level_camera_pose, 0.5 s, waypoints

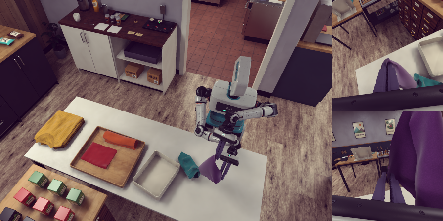R 350 1428 620, -50 17 -85, -81 25 53, 11. L 298 1244 666, -28 77 -58, -79 15 59, 2. Base. Camera 1721, 0 77 64, 100 1 0
R587857405450517415419525553011 L575811417472577442421515559002 B500500500

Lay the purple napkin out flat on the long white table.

R588857406450518415418523553000 L575811416471577442421515559001
